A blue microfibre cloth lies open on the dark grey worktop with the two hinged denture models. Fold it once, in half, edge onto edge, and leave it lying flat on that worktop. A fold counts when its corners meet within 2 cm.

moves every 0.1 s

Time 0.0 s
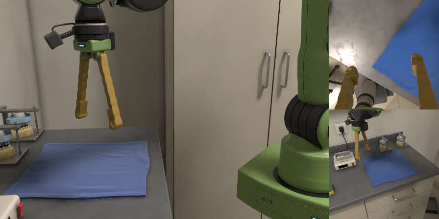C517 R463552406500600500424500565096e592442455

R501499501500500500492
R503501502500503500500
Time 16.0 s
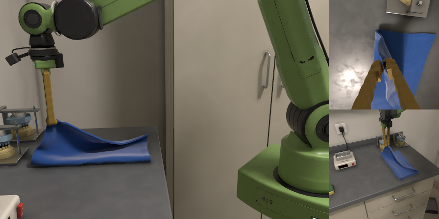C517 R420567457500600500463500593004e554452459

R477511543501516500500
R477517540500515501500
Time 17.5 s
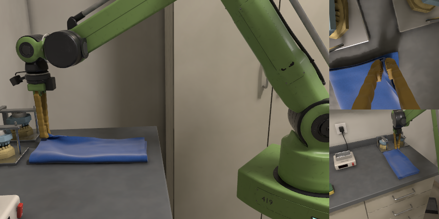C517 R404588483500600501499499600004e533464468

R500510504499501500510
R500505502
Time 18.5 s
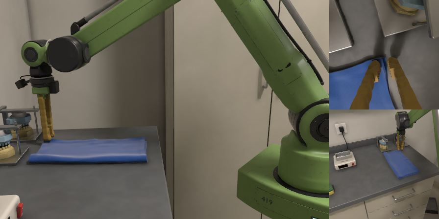C517 R404592491500600500500500600014e531466472

R501486514500500500510
R503477509
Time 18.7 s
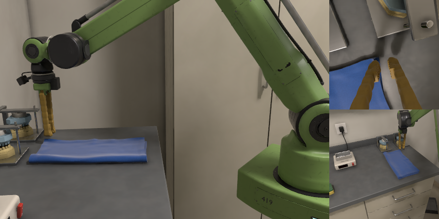C517 R404589494500600499500501600014e532465473

R506468504501500500540
R509462499501500500540
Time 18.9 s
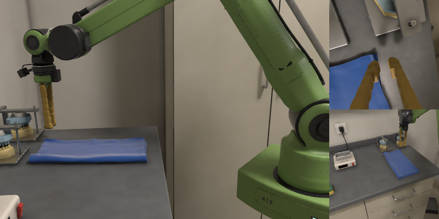C517 R405582495500600500500500600019e535463473

R512459494500500500540
R515459491500500500540
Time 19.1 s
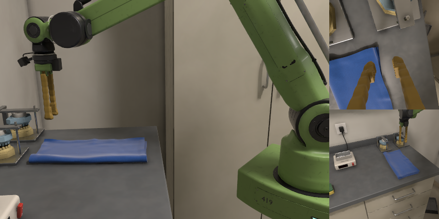C517 R408573494500600500500500600036e540460471

R518461489500500501540
R522464488500500500540
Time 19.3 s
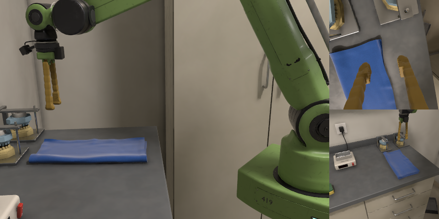C517 R411564491499600500500500600054e547456469

R525467488500500500540
R522474489500500500533
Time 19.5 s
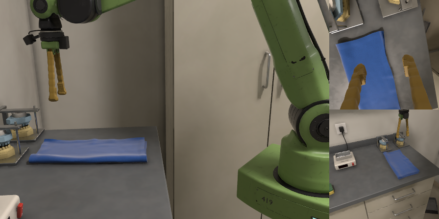C517 R415558489500600500500500600067e554453468

R518482492
R509491496
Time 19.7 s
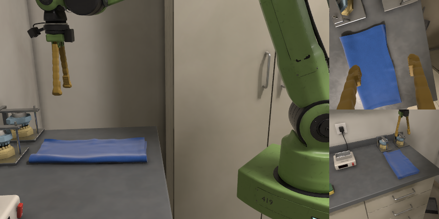C517 R421553486499600501500499600090e559450466

hold
hold
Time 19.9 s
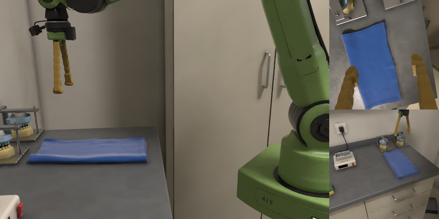C517 R421552485499600501500499600096e560450466

hold
hold
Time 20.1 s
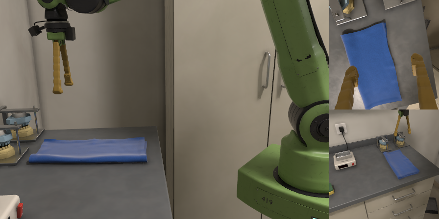C517 R421552486500600500500500600096e559450466

hold
hold
R501500502
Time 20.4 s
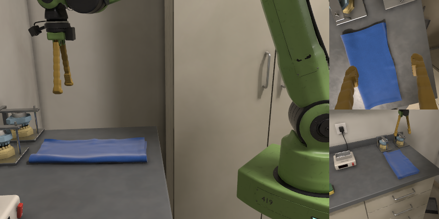C517 R421552486500600500500500600096e559450466

hold
hold
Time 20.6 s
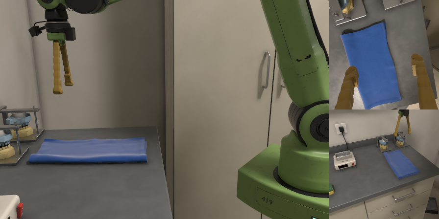C517 R421552486500600500500500600096e559450466

hold
hold
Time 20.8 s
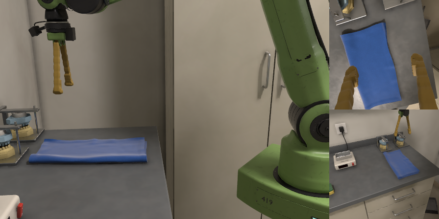C517 R421552486500600500500500600096e559450466

hold
hold
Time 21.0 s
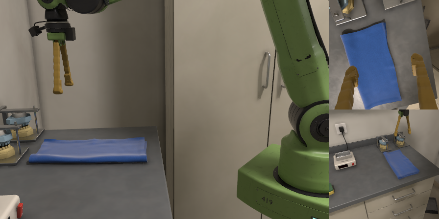C517 R421552486500600500500500600096e559450466

hold
hold
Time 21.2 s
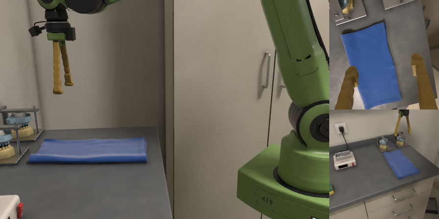C517 R421552486500600500500500600096e559450466

done
